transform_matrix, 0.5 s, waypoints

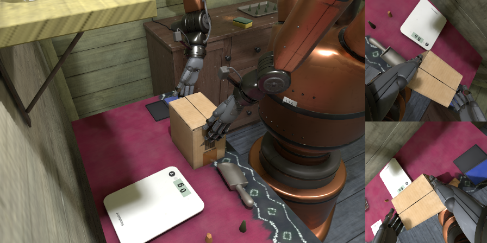R 448 -60 180, 15 93 -34, 35 -37 -86, 24, tips 47 87 62, 22 121 82, 4 128 87, -15 121 82. L 442 4 175, 14 -93 -34, -35 -37 86, 25, tips 46 -87 62, 23 -121 81, 4 -129 85, -15 -124 78. Camera 763 527 624, -32 -71 -63, -89 45 -4
right matrix: 0.924 0.352 0.152 0.448 -0.011 -0.370 0.929 -0.060 0.383 -0.860 -0.338 0.180; gripper: 0.024; thumb: 0.047 0.087 0.062; index: 0.022 0.121 0.082; middle: 0.004 0.128 0.087; ring: -0.015 0.121 0.082
left matrix: 0.927 -0.346 0.143 0.442 0.006 -0.368 -0.930 0.004 0.375 0.863 -0.339 0.175; gripper: 0.025; thumb: 0.046 -0.087 0.062; index: 0.023 -0.121 0.081; middle: 0.004 -0.129 0.085; ring: -0.015 -0.124 0.078

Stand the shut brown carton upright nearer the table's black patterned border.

right matrix: 0.924 0.354 0.146 0.447 -0.012 -0.354 0.935 -0.068 0.383 -0.865 -0.323 0.180; gripper: 0.023; thumb: 0.047 0.088 0.062; index: 0.022 0.121 0.081; middle: 0.004 0.127 0.086; ring: -0.015 0.120 0.084
left matrix: 0.928 -0.346 0.136 0.442 0.005 -0.352 -0.936 0.013 0.372 0.869 -0.325 0.175; gripper: 0.022; thumb: 0.047 -0.087 0.062; index: 0.023 -0.119 0.083; middle: 0.004 -0.124 0.090; ring: -0.015 -0.122 0.081
